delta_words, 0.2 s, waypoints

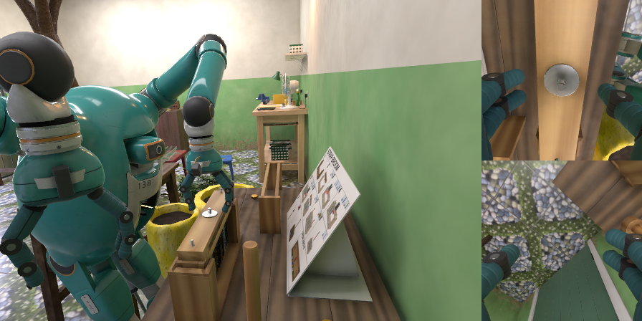R -219 211 315, 0 100 0, 81 0 59, 84, tips 0 -51 145, 12 50 147, -12 50 147. L -98 300 654, 2 100 0, -99 2 15, 72, tips 0 45 146, 12 -44 147, -12 -44 147. Base. Camera 504, -2 28 96, 100 6 0

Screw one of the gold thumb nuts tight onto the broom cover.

R right 0 open 1t500500500i500500500m500501500 L up 32 away 8 ccw 2 open 1t500500500i500499500m500499500
